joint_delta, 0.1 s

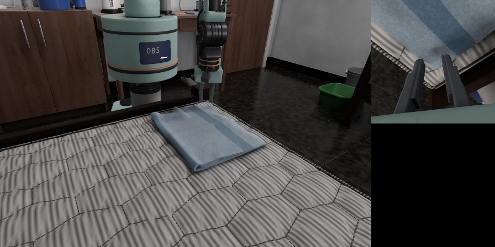R joints -9 59 -5 112 19 9 19, 494 30 579, 0 -3 -100, -52 -86 2, 24. Torso joints 29. Camera 1078 -413 914, -74 46 -50, 52 86 2

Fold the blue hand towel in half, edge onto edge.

R495498493497552509560504
